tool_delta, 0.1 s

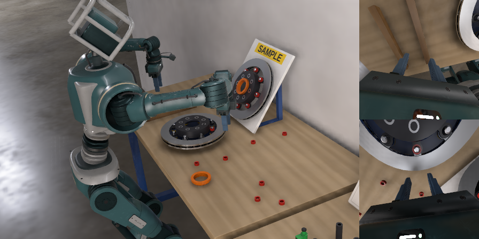R 79 893 1649, 0 100 0, 29 0 96, 42. L -205 820 1964, 1 100 0, -16 0 -99, 52. Base. Camera 968, -6 45 89, 99 13 0

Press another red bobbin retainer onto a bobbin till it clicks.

R444492512500499490500 L500500500
